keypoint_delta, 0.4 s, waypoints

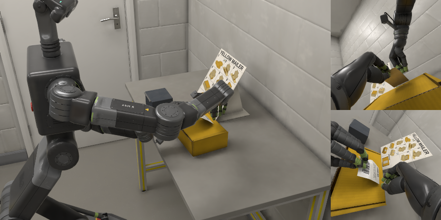R 182 869 1395, 0 99 11, 4 -11 99, 4, tips 15 37 124, 21 56 126, 4 56 125, -12 56 122, -28 58 109. L 89 855 1399, 87 30 38, -28 95 -12, 0, tips 15 -40 125, 21 -51 126, 4 -52 124, -12 -47 121, -28 -49 109. Base. Camera 1802, -1 51 86, 100 3 0

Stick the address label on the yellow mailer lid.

R500502500500500504500500496t500500500i499500500m501500500r500500500l500500500 L500502500500500500500500500t502490497i500507497m500504498r500500501l500500500 B500500500
